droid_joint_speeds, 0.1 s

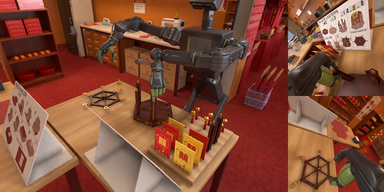R joints 126 66 -117 102 71 -76 67, 522 -400 244, 1 1 -100, 86 -51 0, 52, tips 15 13 124, 24 81 126, 6 80 125, -10 40 66, -21 39 59. L joints 92 7 -93 81 58 -103 113, 550 17 147, 2 1 -100, -75 -67 -2, 6, tips 15 -32 124, 16 -60 126, 7 -45 63, -10 -43 56, -22 -42 51. Torso joints 410. Base. Camera 1169 531 626, -63 -59 -50, -68 73 0

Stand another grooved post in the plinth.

[0.00, 0.00, 0.00, 0.00, 0.00, 0.00, 0.00, 0.46, 0.000, 0.000, 0.000, 0.000, 0.000, 0.000, 0.000, 0.000, 0.000, 0.000, 0.000, 0.000, 0.000, 0.000, 0.000, 0.03, 0.00, 0.02, -0.02, 0.02, -0.01, -0.03, 0.91, 0.001, 0.032, 0.006, -0.003, -0.028, 0.005, 0.000, 0.000, 0.000, 0.000, 0.000, 0.000, 0.000, 0.000, 0.000, 0.000, 0.000, 0.000, 0.00]
